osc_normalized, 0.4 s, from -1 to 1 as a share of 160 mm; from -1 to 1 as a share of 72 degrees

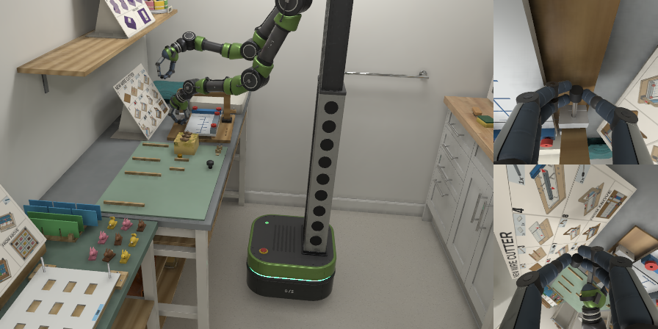R 747 -187 238, 32 41 -85, -71 -48 -51, 10, tips 0 -14 146, 12 12 146, -12 14 147. L 624 -29 50, 8 -30 -95, 100 3 8, 14, tips 0 16 145, 12 -14 146, -12 -14 146. Base. Camera 76 2133 949, 8 -88 -46, -99 -10 3

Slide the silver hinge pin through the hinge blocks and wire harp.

[0.000, 0.000, 0.000, 0.000, 0.000, 0.000, 0.89, 0.000, 0.000, 0.000, 0.000, 0.000, 0.000, 0.000, 0.000, 0.000, -0.001, -0.038, -0.001, 0.000, 0.000, 0.000, 1.00, 0.000, 0.000, 0.000, 0.000, 0.000, 0.000, 0.000, 0.000, 0.000, 0.000, 0.000, 0.000]
